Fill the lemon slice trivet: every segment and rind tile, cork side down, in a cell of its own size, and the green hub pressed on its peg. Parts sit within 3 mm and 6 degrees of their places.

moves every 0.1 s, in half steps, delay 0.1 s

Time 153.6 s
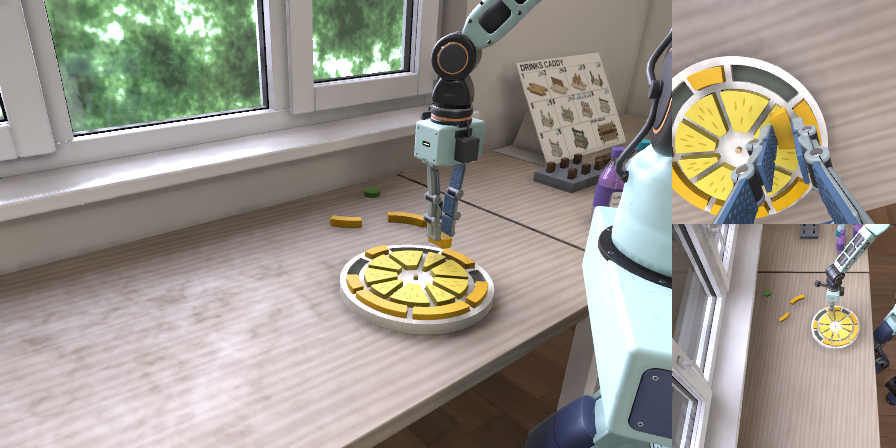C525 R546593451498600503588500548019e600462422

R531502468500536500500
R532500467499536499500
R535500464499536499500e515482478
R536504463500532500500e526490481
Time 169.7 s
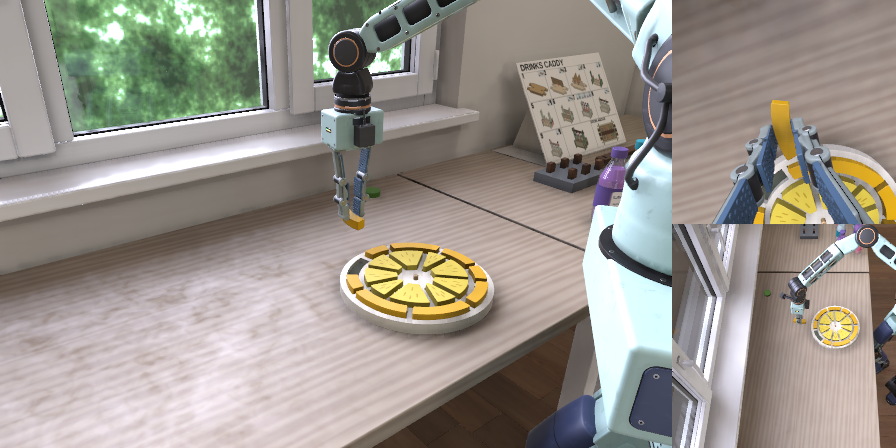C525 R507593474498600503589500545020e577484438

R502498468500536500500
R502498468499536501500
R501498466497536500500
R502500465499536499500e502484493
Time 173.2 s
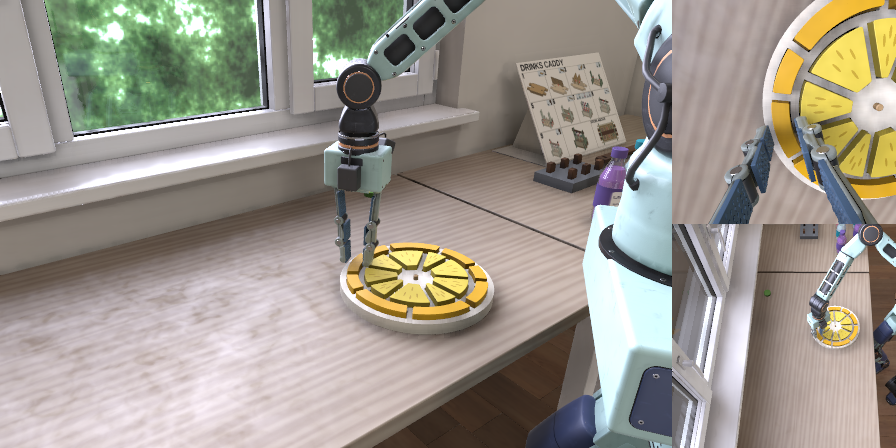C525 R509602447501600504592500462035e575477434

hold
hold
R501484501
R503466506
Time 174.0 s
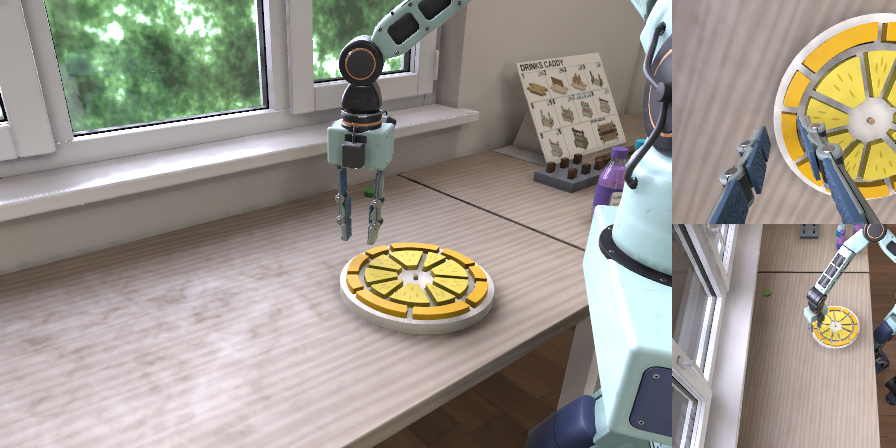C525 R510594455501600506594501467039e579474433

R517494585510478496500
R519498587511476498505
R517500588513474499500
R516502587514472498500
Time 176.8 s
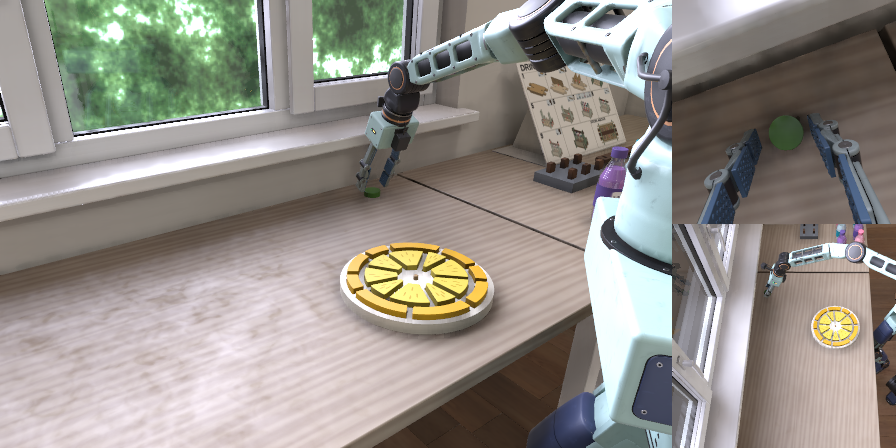C525 R523606543477590537587501550056e576514445

R498506507
hold
hold
R500500500500500500475
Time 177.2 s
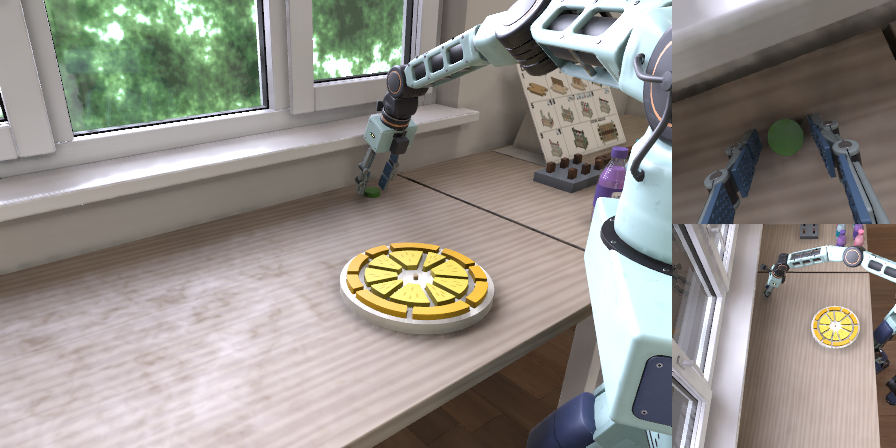C525 R523608544477590537587501550056e572515445

hold
hold
hold
hold
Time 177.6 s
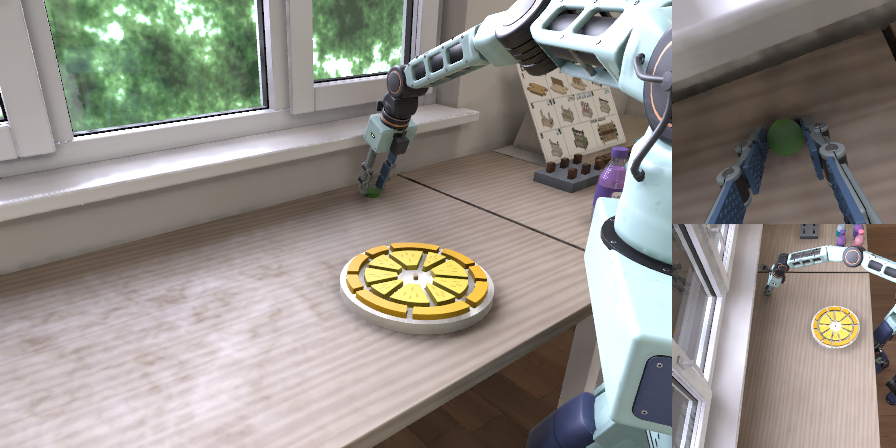C525 R522608544477590537587501550039e572515445

hold
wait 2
R504484493
R509466486e534460498
R512448478500496500500
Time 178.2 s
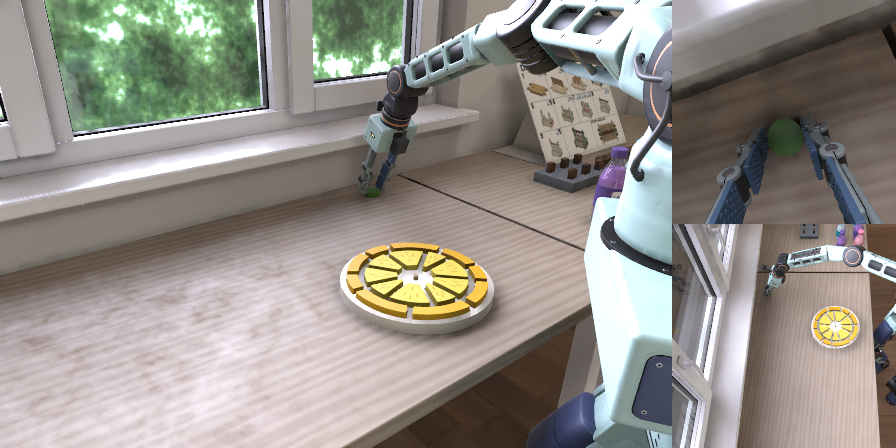C525 R523607543477590537587501550038e573513445

R511444465500490500500
R513452444500486500500
R512468425499482501500
R508482415497478500500
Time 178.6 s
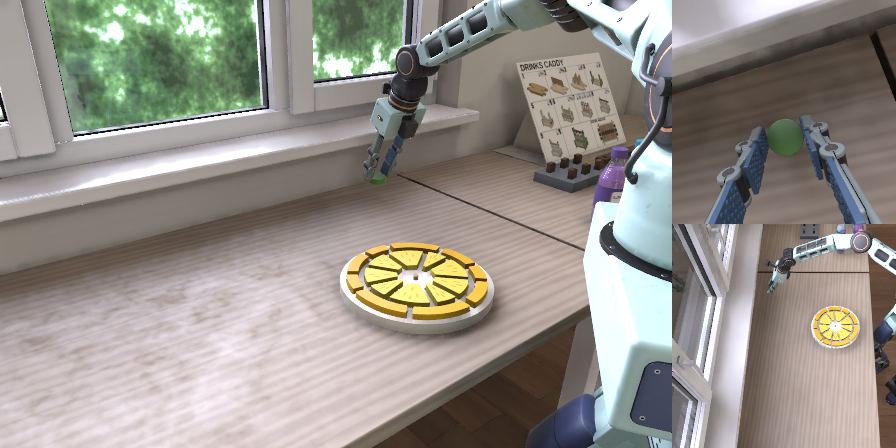C525 R525596535475589537584500555038e583498443

R506492410497476500500
R505498410497476500500
R507500408497474500500
R505500412497470500500
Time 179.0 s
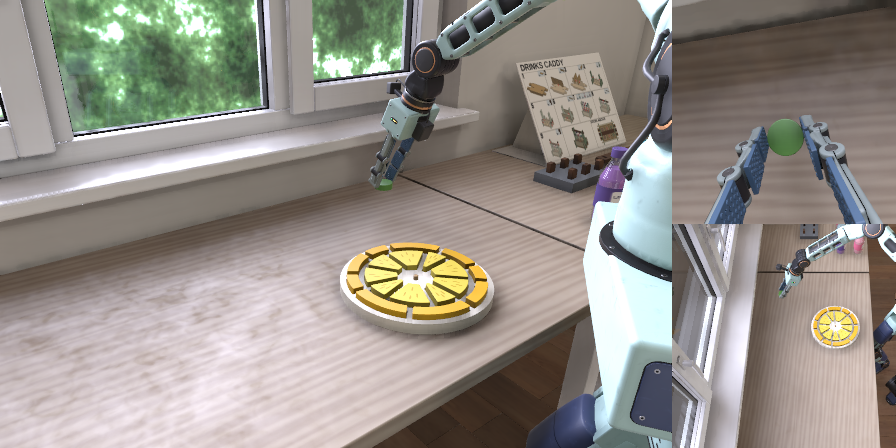C525 R527593516470590533573500568038e595484437

R505500415499470501500
R507500414499470501500
R505500412499470501500
R507500411497468500500
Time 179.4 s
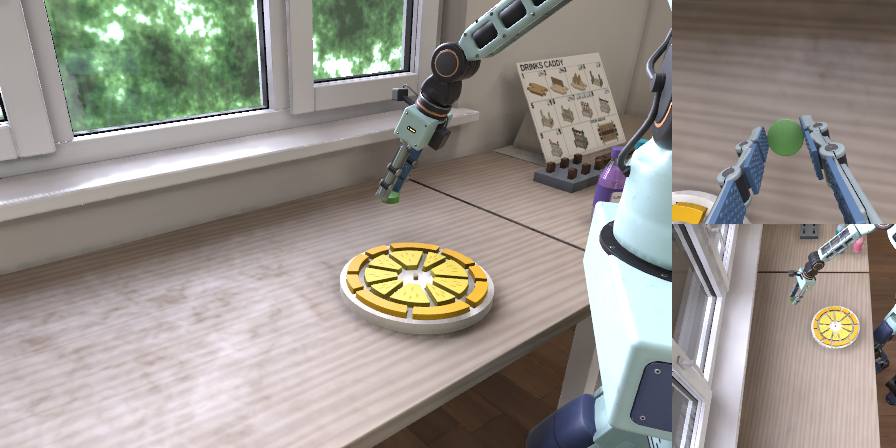C525 R529593497463589525557500582038e604478432

R505500412499470499500
R505502412499470499500
R505502412497470500500
R505500412499472501500
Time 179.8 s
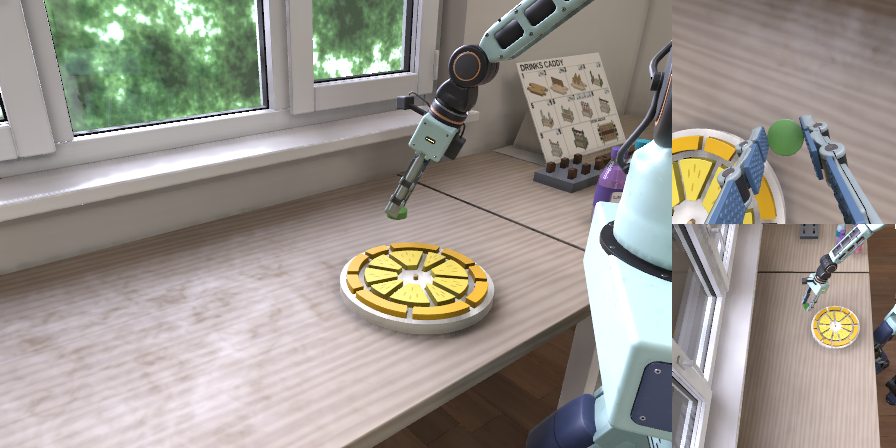C525 R531593477459590516536500593038e612475427

R505498412499472501500
R505496412497474500500
R505498415499476499500
R504500417500480500500
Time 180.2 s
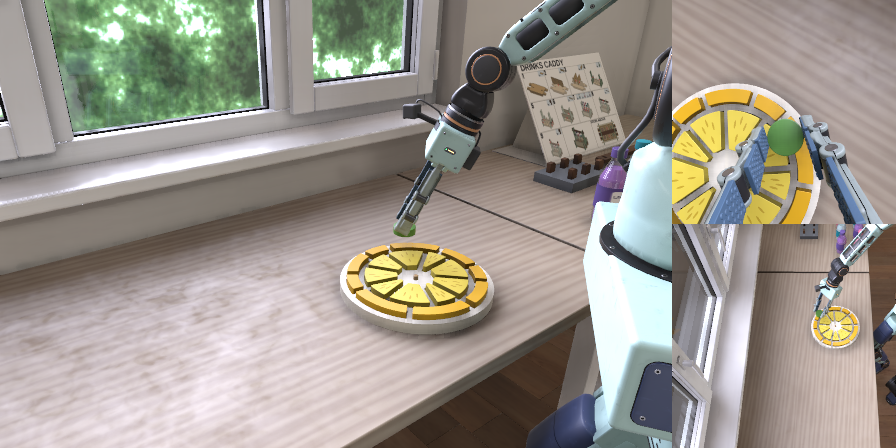C525 R532592458456590507517500599038e619472422

R502502424499484501500
R505506435497486500500
R503510448499488499500
R502518468
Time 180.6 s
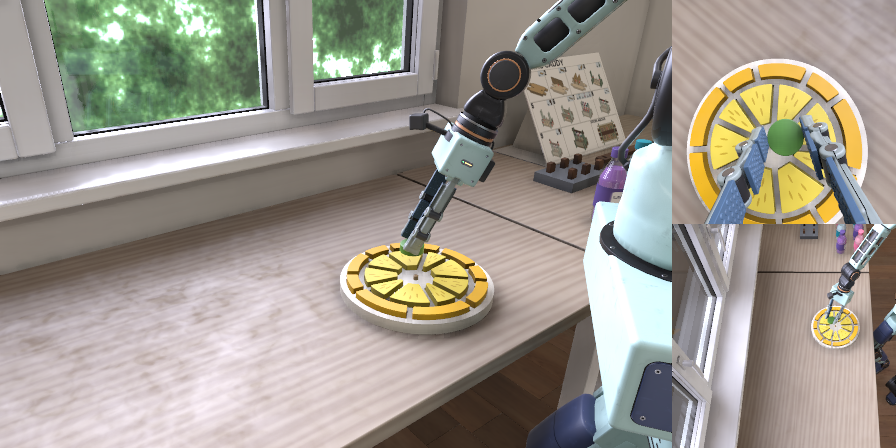C525 R533593441456590501503500600038e620468419

R501524483
R500522494499498501500
R501518499
R503514500
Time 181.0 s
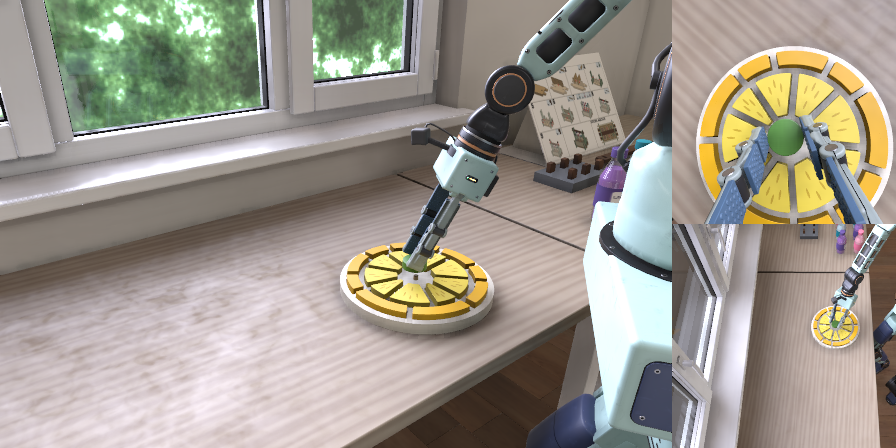C525 R533597437456590499500501600038e617468420

R500510500
R500508500
R501504501
R501502501
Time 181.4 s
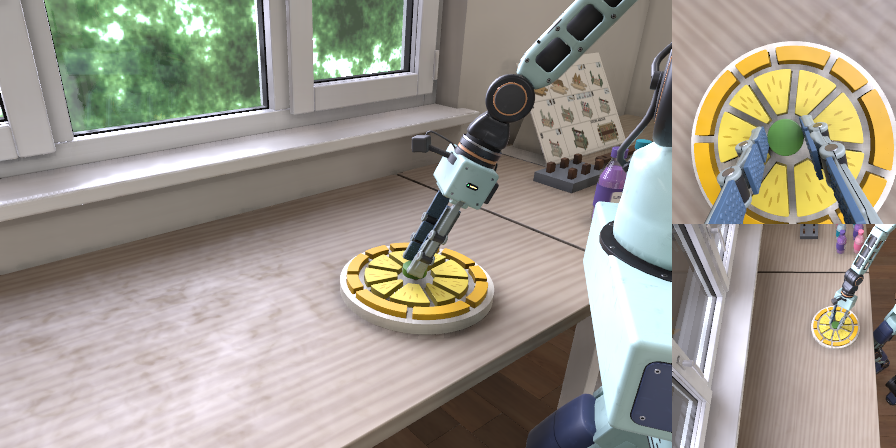C525 R534600437456590499500501600038e616469422

hold
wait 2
R500502500
R500504500499500499500
R500504500
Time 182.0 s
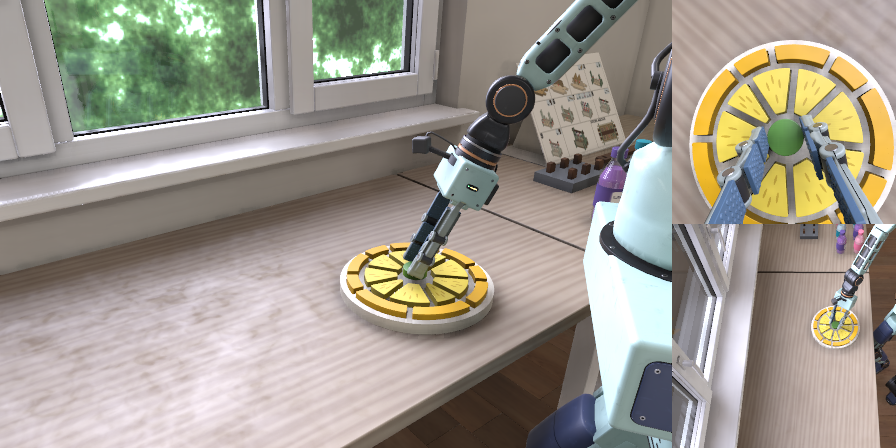C525 R534600437456590499500501600038e616469422

R500504500
R500504500
R500506500
hold
R501508501
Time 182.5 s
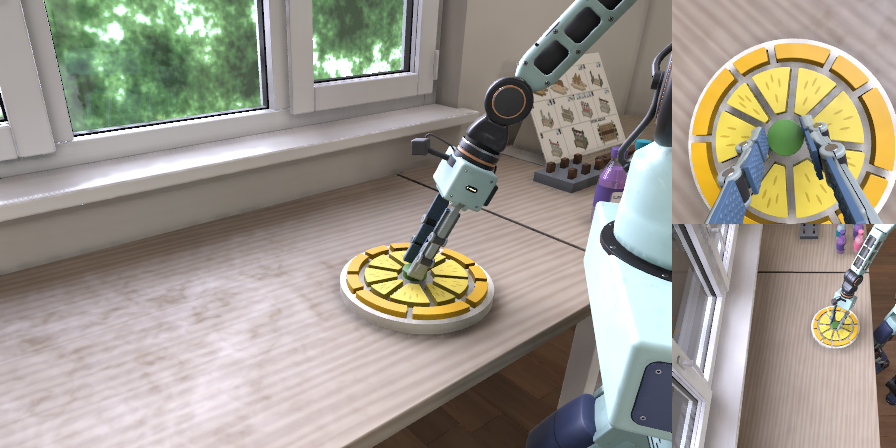C525 R534601437456590499500501600038e616470422

hold
hold
R501504501
R501500501
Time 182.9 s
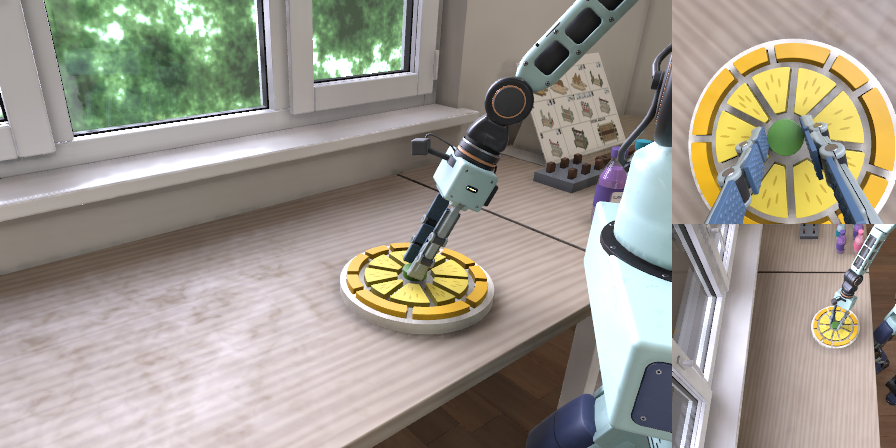C525 R534601437456590499500501600038e616470422

hold
R501500501
R501498501
hold
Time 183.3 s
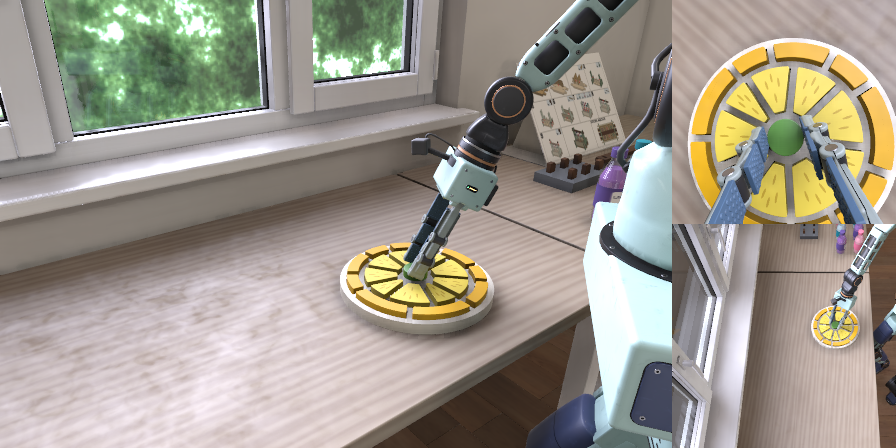C525 R534601437456590499500501600038e616470422

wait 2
R501502499
hold
R500502500
R500502500
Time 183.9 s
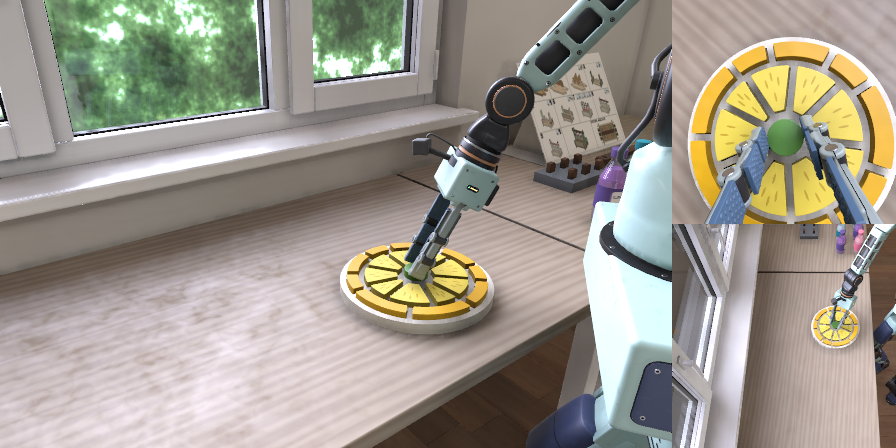C525 R534601437456590499500501600038e617470422

R499502499
R499504499
hold
hold
hold
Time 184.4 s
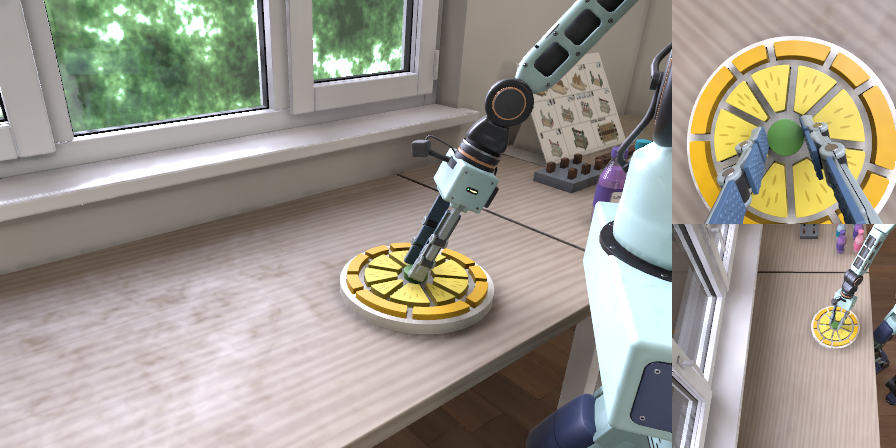C525 R534601437456590499500501600038e616470423

R500500500500500500514
R500500500500500500509
hold
hold
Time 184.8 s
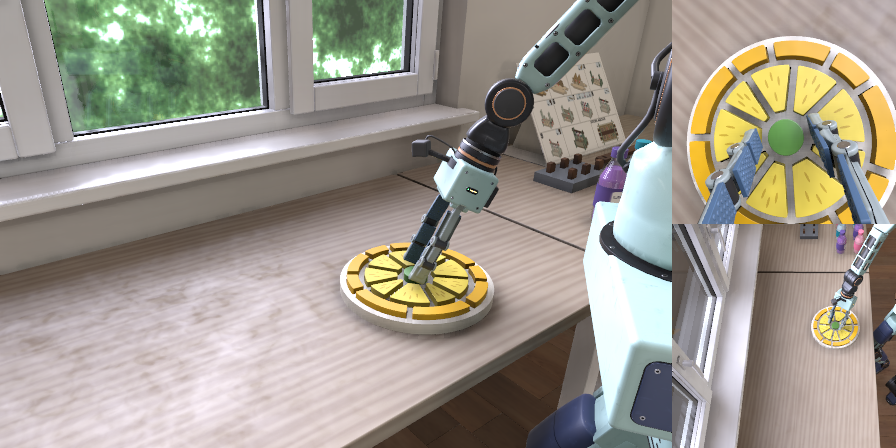C525 R534601437456590499500501600049e616470423

hold
hold
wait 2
R500494500502500496500
R499486501500500492500
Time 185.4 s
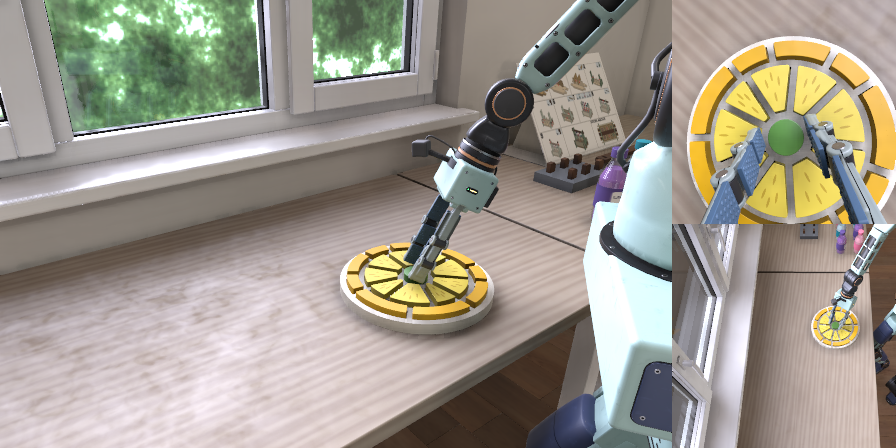C525 R534601437457590499500501600048e616470423

R497482500501500483500
R500484500499500476488
R497492500501500472500
R499500501501500469477
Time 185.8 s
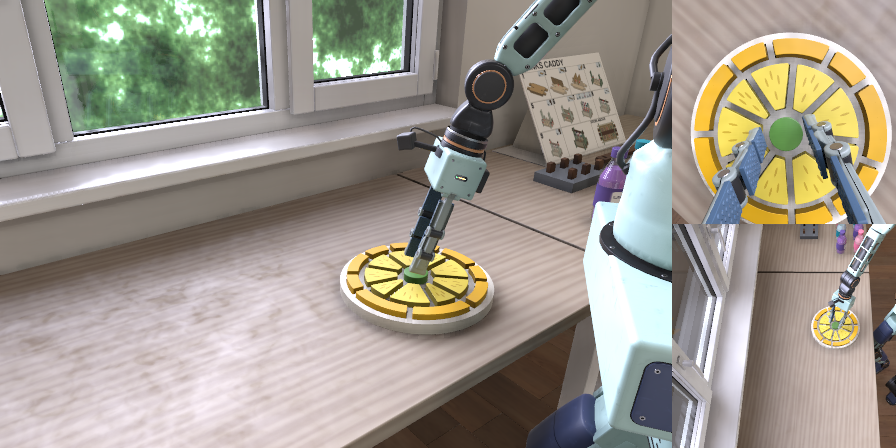C525 R534598437470595499500501600038e608464422

R499502499499500470500
R499502499501500472487e444502511
R500506500501500477500
R500510500499500484500e477518516
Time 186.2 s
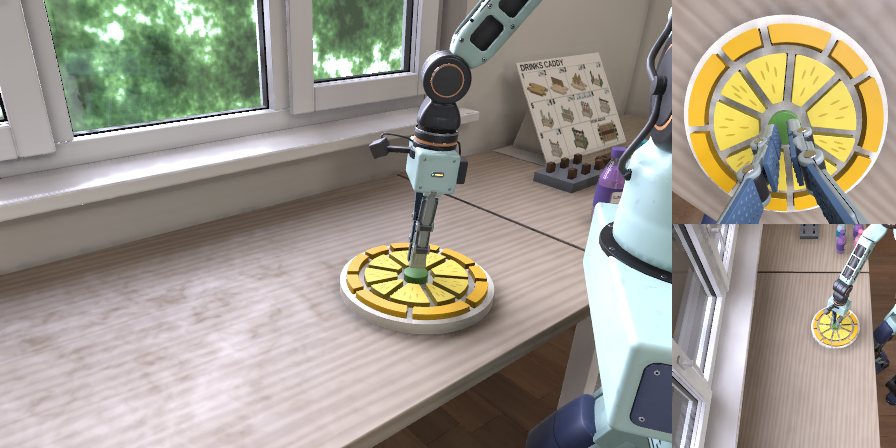C525 R533598437493600500500500600012e591462424

R500512500500500492500e494520517
R500510500
R500508500
R500506500
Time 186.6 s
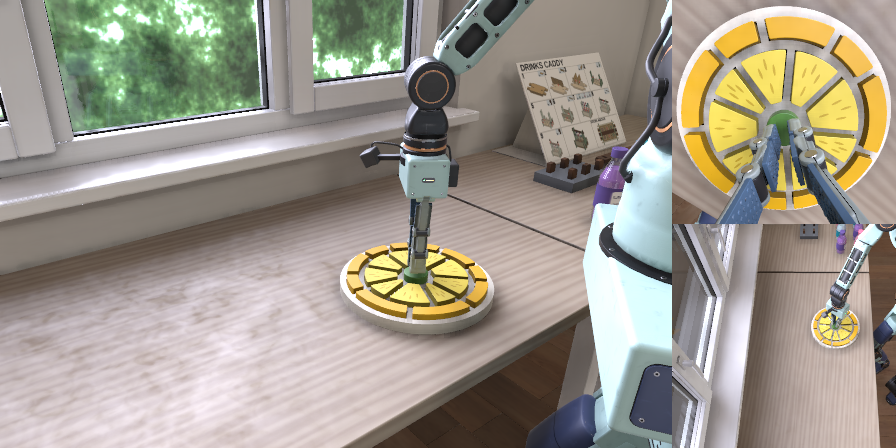C525 R533600437497600500500500600012e590465427

hold
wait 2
R501502499
R501506499
R500508500
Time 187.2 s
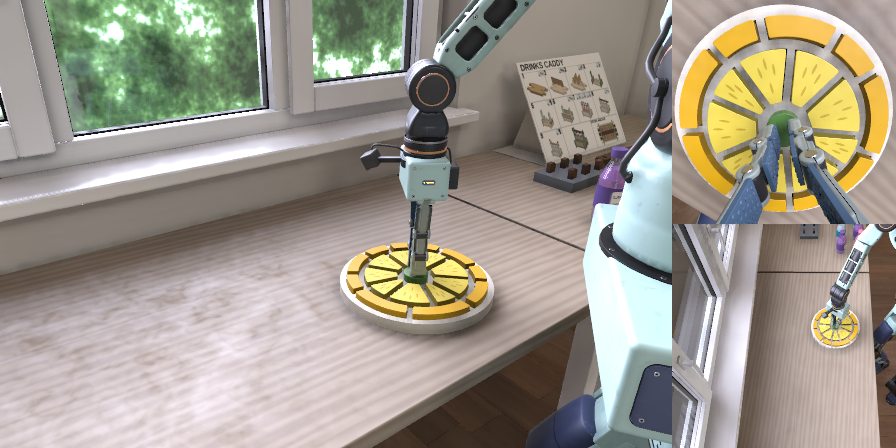C525 R533601437497600500500500600012e590466427

R500508500e505510506
R500508500
R500510500e510518510
R500514500
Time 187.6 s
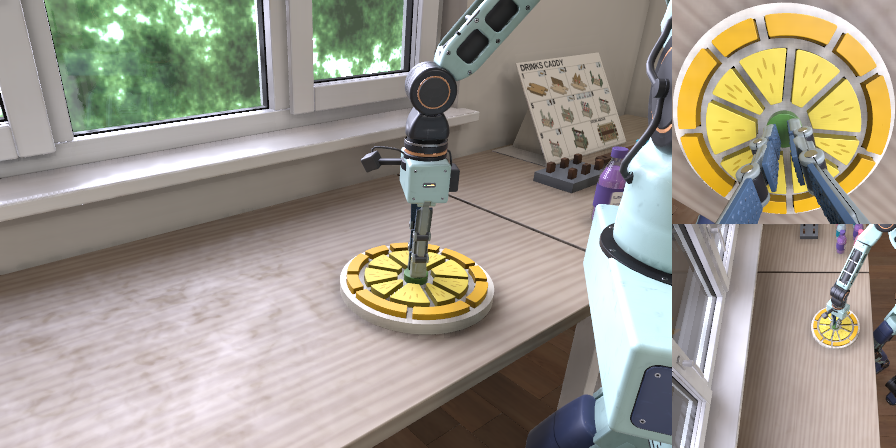C525 R533602437497600500500500600012e591467428

R500516500e512522513
hold
hold
hold
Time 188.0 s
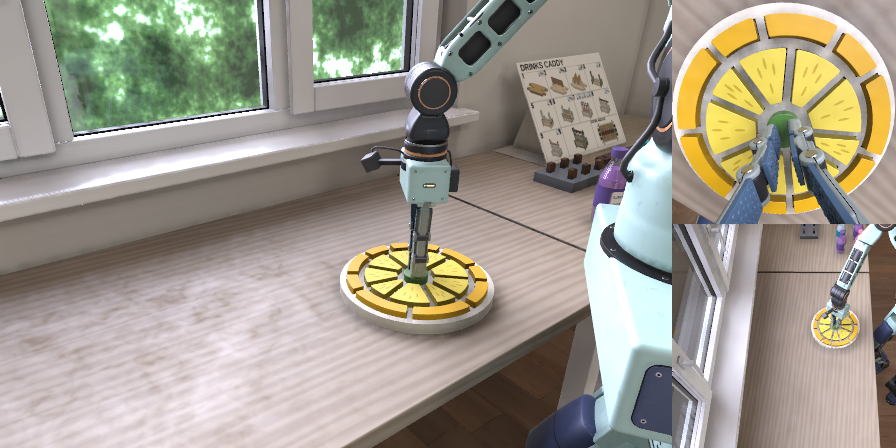C525 R533602437497600500500500600012e593469429

R500508500
R500502500
R499496499
R499492499500500500535
hold
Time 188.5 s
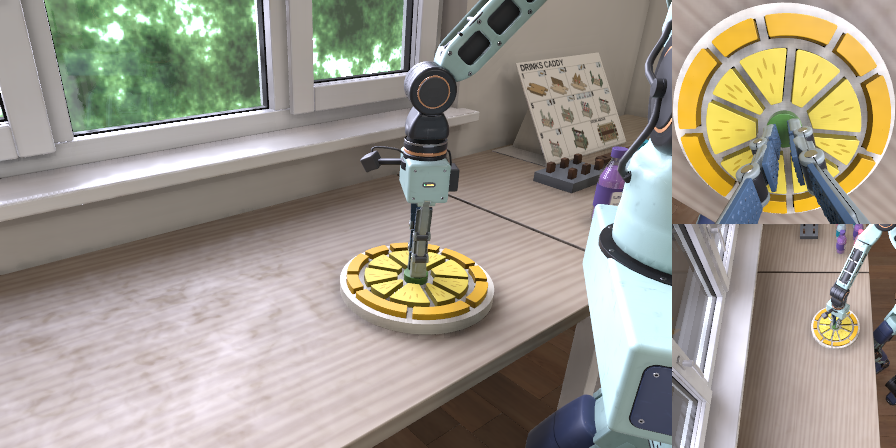C525 R533602437497600500500500600012e594469429

R500496500
hold
hold
hold
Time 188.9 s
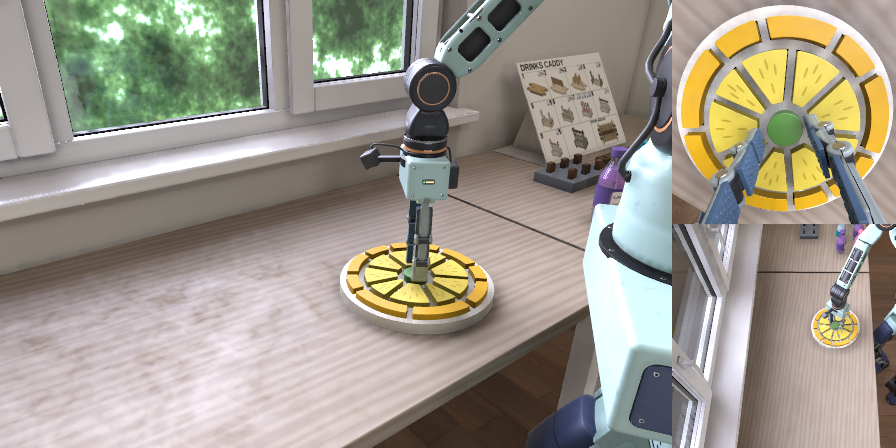C525 R533601437497600500500500600047e594468428

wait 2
R500506500
R500510503
R500508503
hold
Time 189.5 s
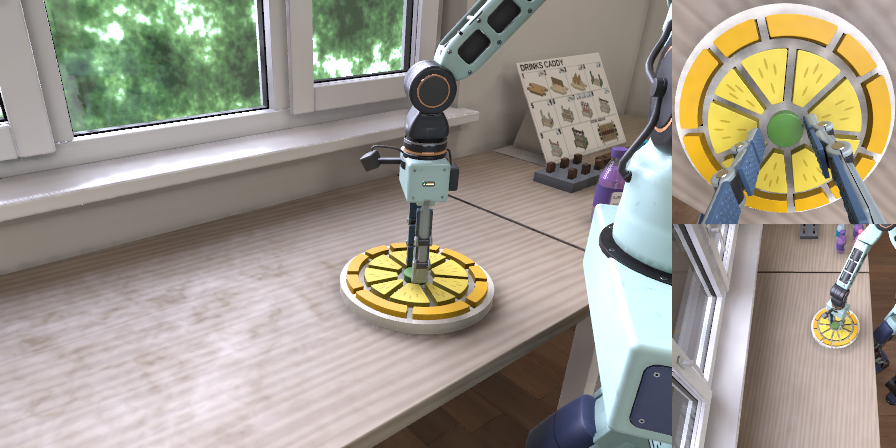C525 R533602437497600500500500600047e593469429

hold
R500500500500500500492
hold
hold
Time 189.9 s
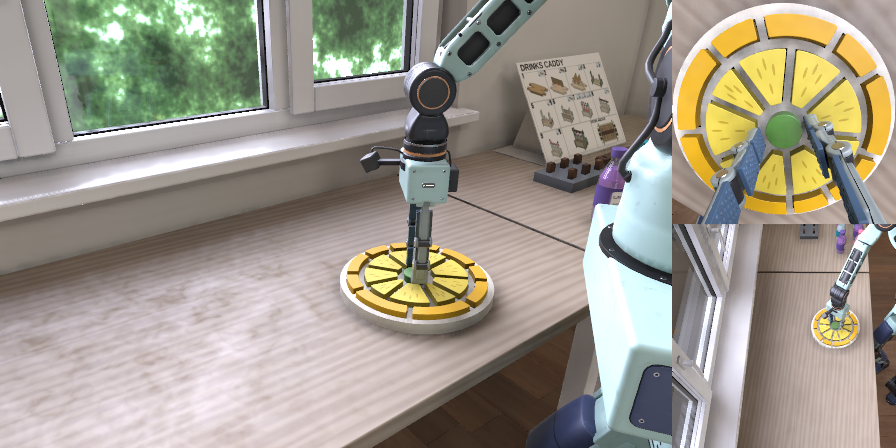C525 R533602437497600500500500600044e593469429

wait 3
R500498500
R500496500
R500494500
R499494501
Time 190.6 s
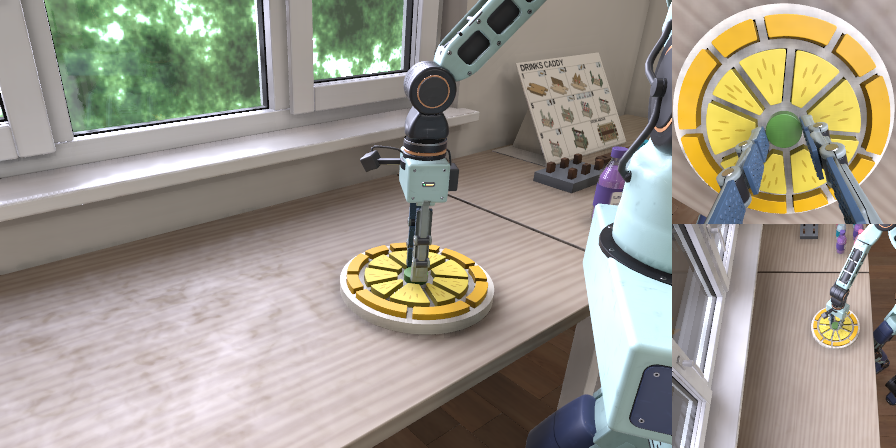C525 R533602437497600500500500600039e594469429

hold
hold
hold
R501500499500500500507
hold
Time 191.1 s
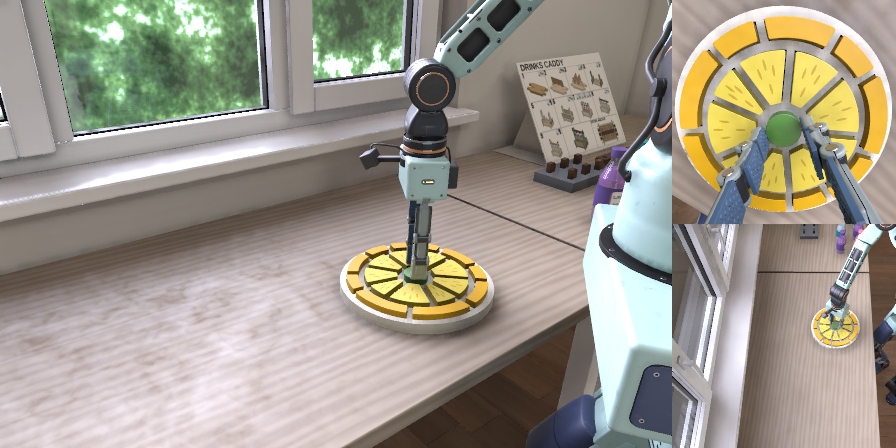C525 R533601437497600500500500600039e594469429

hold
hold
R500504500
R500508500
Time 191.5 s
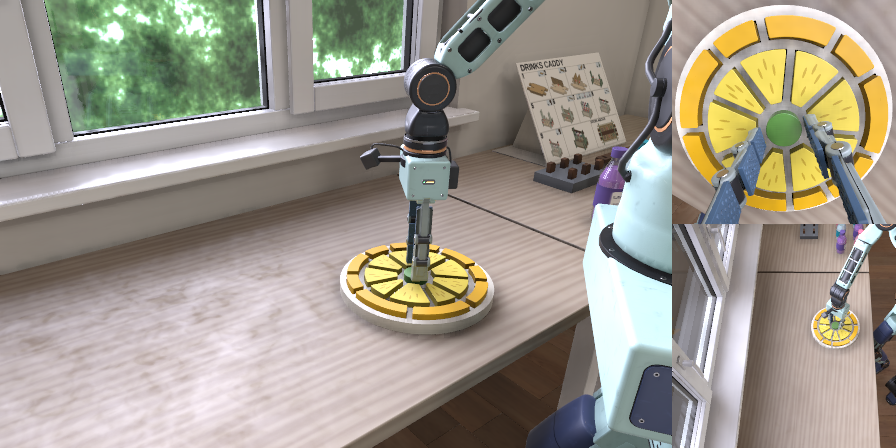C525 R533601437497600500500500600046e594469429

R500508503
R499504501
hold
hold
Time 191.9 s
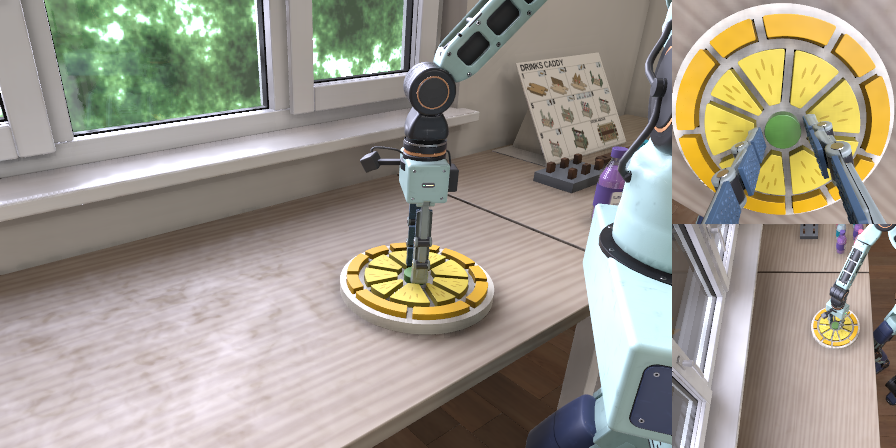C525 R533602437497600500500500600046e593470429

R500500500500500500491
hold
hold
hold
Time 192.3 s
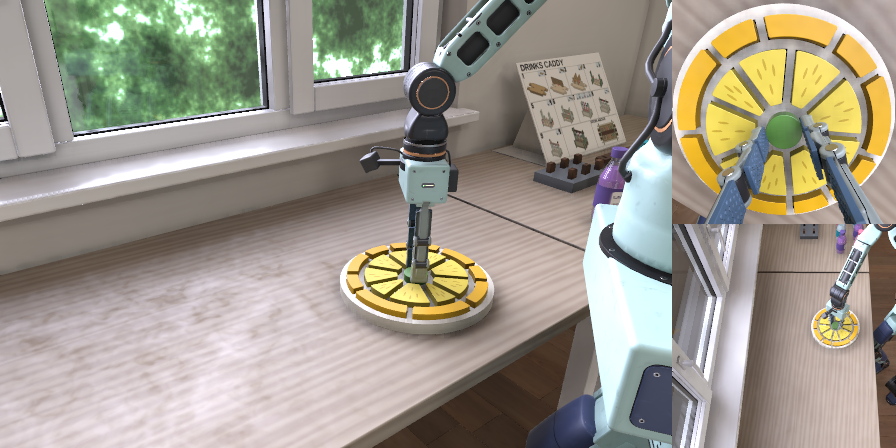C525 R533602437497600500500500600038e593469429

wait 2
R501500501
R501498501
hold
R500498500
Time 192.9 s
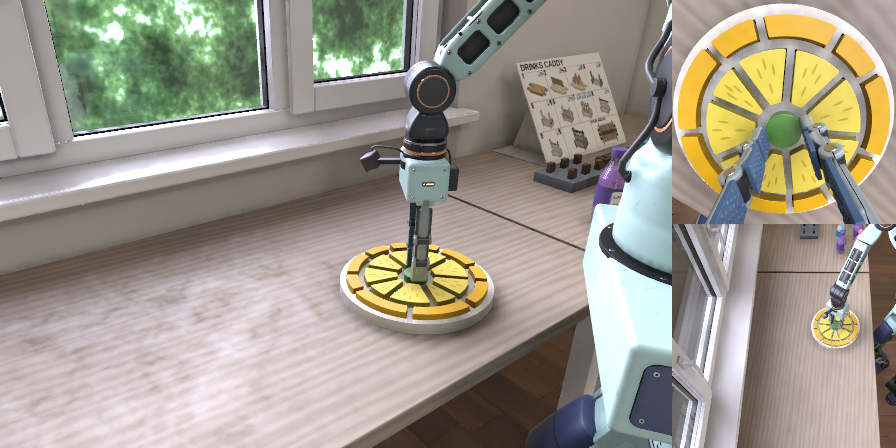C525 R533602437497600500500500600037e594469429

hold
hold
R500482500500500500505
R503464500500500500513
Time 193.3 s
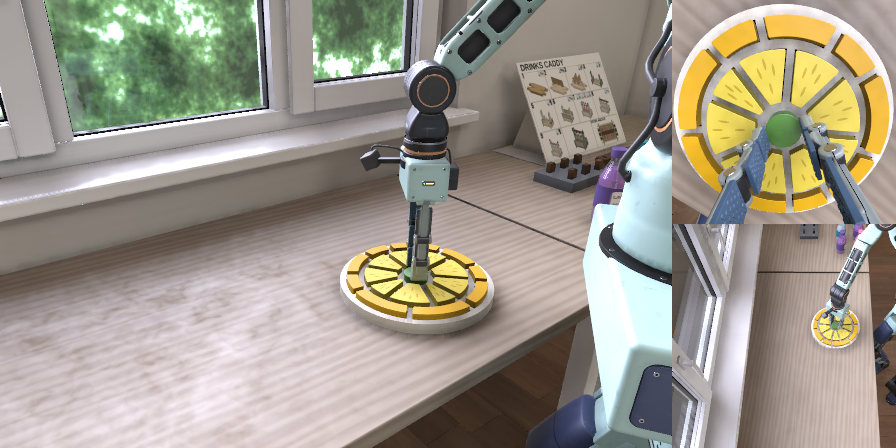C525 R533601437497600500500500600038e594469429

R509450497
R514440498500500500509
R521432496
R530426497499500501510
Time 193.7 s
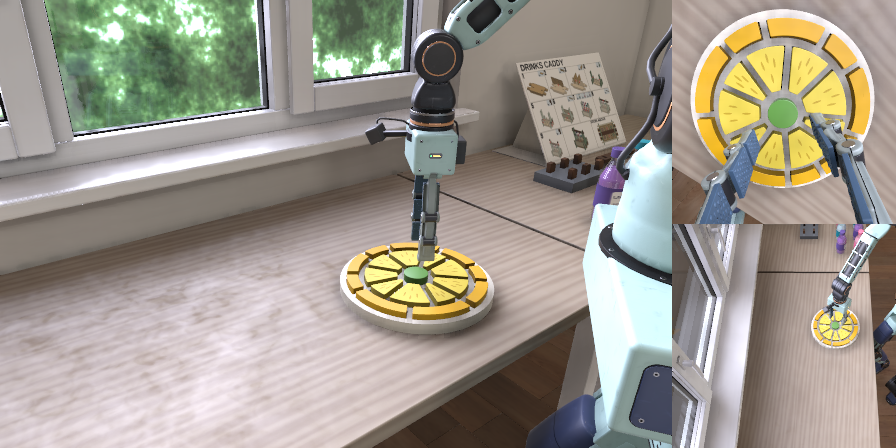C525 R536589437497600500500500600060e598462423

R537426495
R541428497499500499510
R543436496
R544440494499500499507
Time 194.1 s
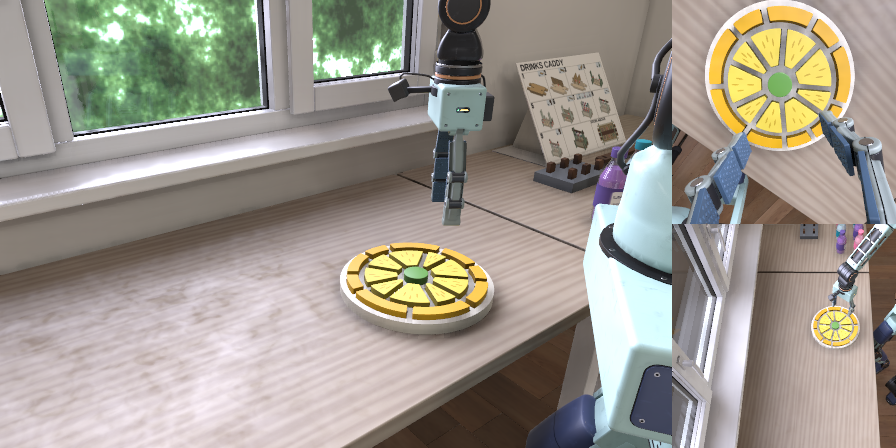C525 R544573436496600500500500600080e608453410

R543448496
R538456497
R530466497499500501503
R523474498
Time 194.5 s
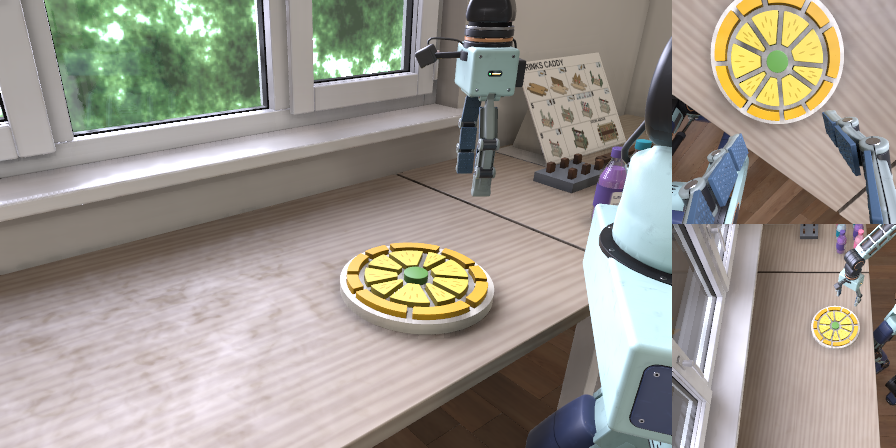C525 R553561435496600500500500600090e618447395

R513486499
hold
R500500500
hold
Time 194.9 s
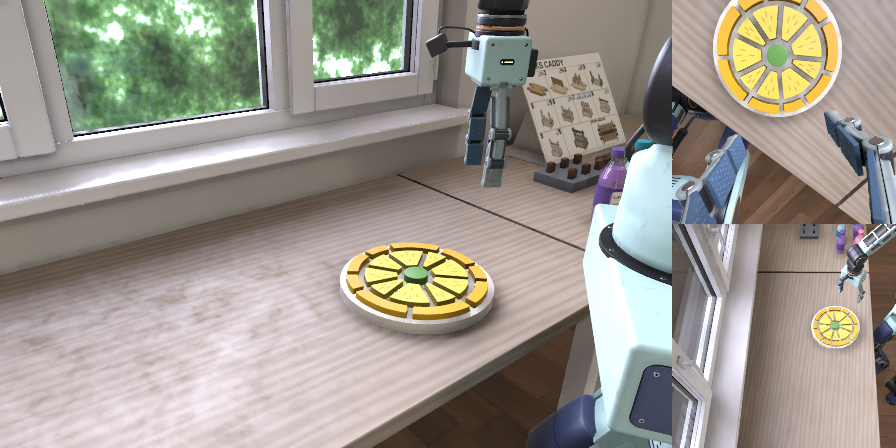C525 R555559435496600500500500600090e620447393

hold
hold
hold
hold
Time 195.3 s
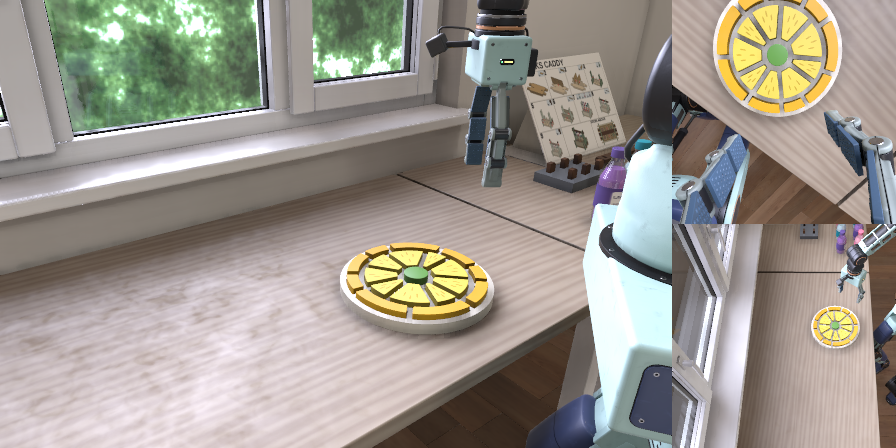C525 R555559435496600500500500600090e620447393

hold
hold
hold
hold
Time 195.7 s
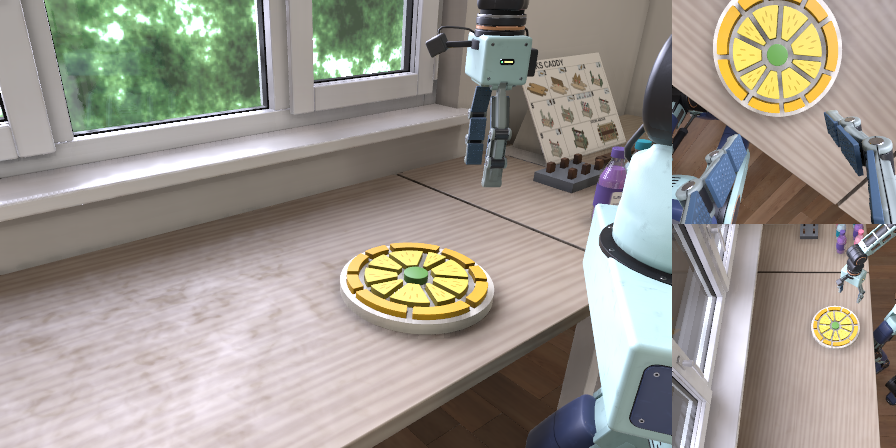C525 R555559435496600500500500600090e620447393

done
